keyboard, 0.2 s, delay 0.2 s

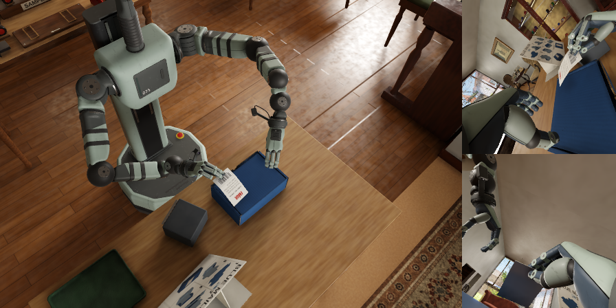R -21 1084 610, 91 18 -38, 9 -96 -25, 0, tips 12 35 104, 21 41 105, 4 45 104, -9 36 47. L 146 1070 671, -2 98 -21, 13 21 97, 51, tips 12 -7 104, 18 -71 105, 4 -71 105, -10 -71 102. Base. Camera 2017, 1 84 54, 100 -1 0

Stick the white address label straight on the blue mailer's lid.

R> d20 f5 w9 e1 L> x1
